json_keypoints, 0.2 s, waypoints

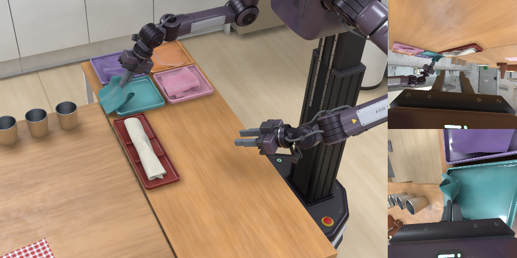R 580 -278 76, 52 -4 -85, -86 0 -52, 2. L 377 206 156, 61 -68 -41, 75 66 0, 34. Base. Camera 1067 1300 1339, -33 -67 -67, -91 42 3
{"right": {"points": [518.3, -272.8, 178.4, 589.9, -278.1, 81.6, 570.7, -278.2, 70.0]}, "left": {"points": [304.5, 287.9, 205.0, 397.4, 223.7, 156.3, 357.1, 188.0, 156.2]}, "base": [0.0, 0.0, 0.000]}

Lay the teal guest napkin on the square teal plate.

{"right": {"points": [501.2, -273.9, 167.2, 574.2, -277.8, 71.5, 557.3, -277.9, 60.7]}, "left": {"points": [304.7, 287.8, 204.9, 397.6, 223.7, 156.2, 357.3, 187.9, 156.1]}, "base": [-0.1, 0.0, 0.000]}
